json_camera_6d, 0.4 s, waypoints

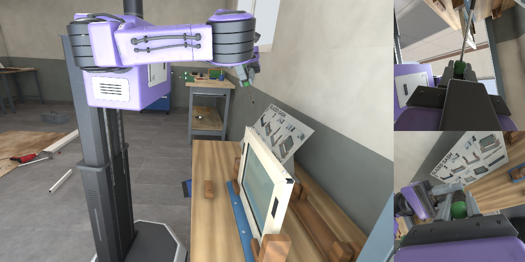R 190 -232 782, 45 67 59, -28 74 -61, 30. L 206 -207 805, -25 78 -58, 85 -11 -51, 28. Base. Camera 496, 5 -93 -37
{"right": {"position": [0.190, -0.232, 0.782], "rotation": [0.847, -0.109, -0.520, -0.282, 0.738, -0.613], "gripper": 0.030}, "left": {"position": [0.206, -0.207, 0.805], "rotation": [0.459, 0.618, 0.638, 0.853, -0.106, -0.511], "gripper": 0.028}, "base": [0.000, 0.000, 0.000]}

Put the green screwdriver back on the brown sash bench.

{"right": {"position": [0.189, -0.232, 0.782], "rotation": [0.848, -0.109, -0.519, -0.282, 0.737, -0.615], "gripper": 0.055}, "left": {"position": [0.206, -0.207, 0.805], "rotation": [0.459, 0.619, 0.637, 0.853, -0.107, -0.511], "gripper": 0.000}, "base": [0.000, 0.000, 0.000]}
